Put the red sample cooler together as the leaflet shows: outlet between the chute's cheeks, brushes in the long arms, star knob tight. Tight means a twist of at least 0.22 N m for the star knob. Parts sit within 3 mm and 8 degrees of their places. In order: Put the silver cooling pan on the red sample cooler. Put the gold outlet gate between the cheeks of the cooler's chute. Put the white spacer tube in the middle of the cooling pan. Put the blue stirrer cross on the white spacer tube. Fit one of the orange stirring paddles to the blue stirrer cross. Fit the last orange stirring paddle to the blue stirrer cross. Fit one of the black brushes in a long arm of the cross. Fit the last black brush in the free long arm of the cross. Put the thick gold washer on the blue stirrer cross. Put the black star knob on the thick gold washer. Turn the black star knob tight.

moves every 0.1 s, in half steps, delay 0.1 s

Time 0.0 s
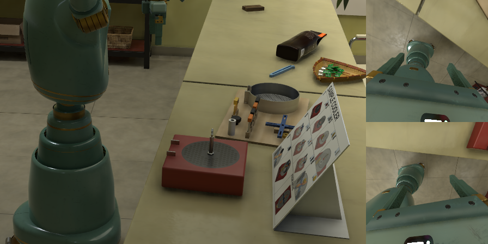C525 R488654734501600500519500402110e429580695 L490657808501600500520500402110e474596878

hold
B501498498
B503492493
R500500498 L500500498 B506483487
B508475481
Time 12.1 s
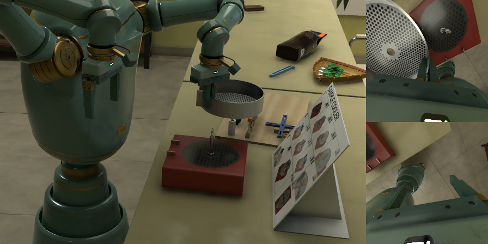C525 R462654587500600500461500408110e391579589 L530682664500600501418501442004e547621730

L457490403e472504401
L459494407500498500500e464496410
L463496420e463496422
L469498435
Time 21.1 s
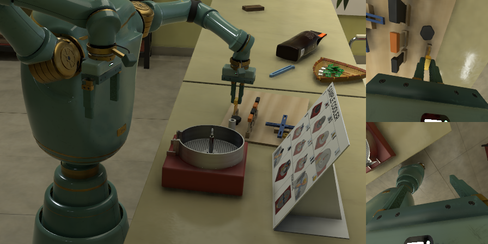C525 R462654587501600500461500408110e391580589 L561711745500600499403500526013e519644802

L500496500
L500480500
L500462500
L498458500
L498464500
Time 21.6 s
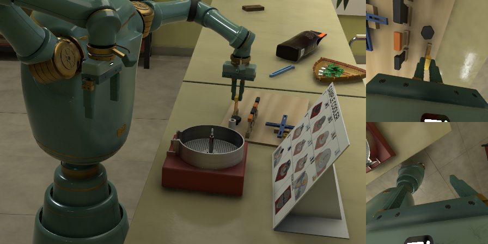C525 R462654587501600500461500408110e391580589 L561707745500600499403500526013e518643803

L500478500
hold
hold
hold
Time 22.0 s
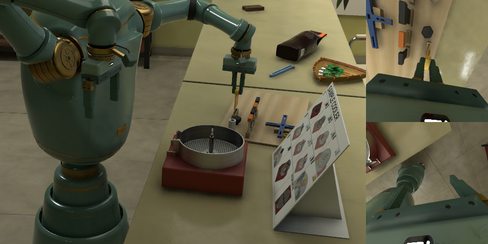C525 R462654587500600500461500408110e391580589 L561702745500600499403500526013e518642803

L495482489
L490464472
L483458447
L476460426502498500500
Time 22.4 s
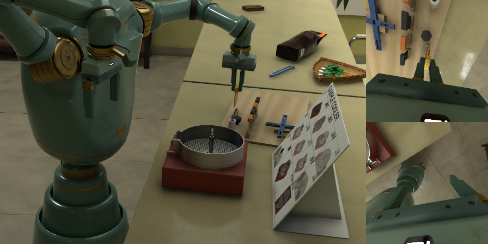C525 R462654587501600500461500408110e391580589 L559697740500600499403500526013e519642802

L474464415e551488455
L472468411500498500500
L471472409498496500500
L467476406
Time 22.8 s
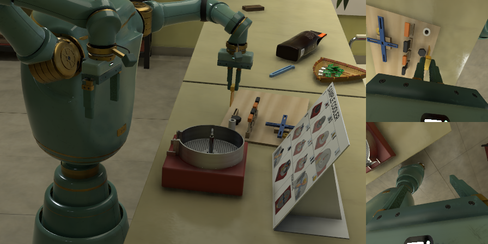C525 R462654587500600500461500408110e391580589 L554690721500600500403500524013e530640792

L465476408500498500500
L462476410500496500500
L458476411
L456478413498496502500
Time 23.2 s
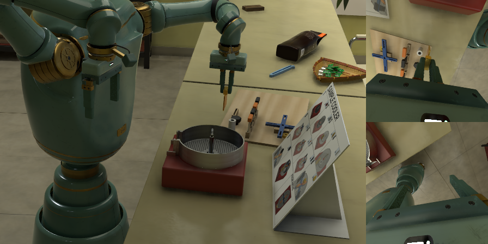C525 R462654587500600500461500408110e391580589 L546685701501600500402501521013e541636775

L454482413
L452484414498498500500
L449484416500496500500
L445484417
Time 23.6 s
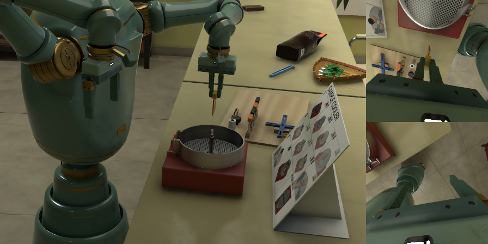C525 R462654587500600500461500408110e391580589 L535681682500600500402500519013e548630755

L443484419498498500500
L441486421498496500500e495484408
L439490420
L439494420498498502500
